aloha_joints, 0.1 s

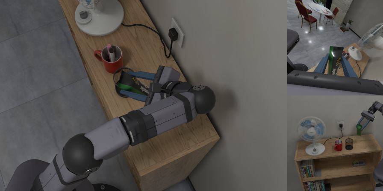R joints 44 26 72 47 109 45, 443 -112 1327, 18 78 -60, 97 -3 26, 50. Torso joints 930. Camera 80 -293 2202, 36 13 -92, 33 -94 0
[0.774, 0.451, 1.258, 0.814, 1.907, 0.789, 0.39, 0.930]

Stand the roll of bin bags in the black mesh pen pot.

[0.744, 0.472, 1.282, 0.943, 1.873, 0.932, 0.31, 0.930]
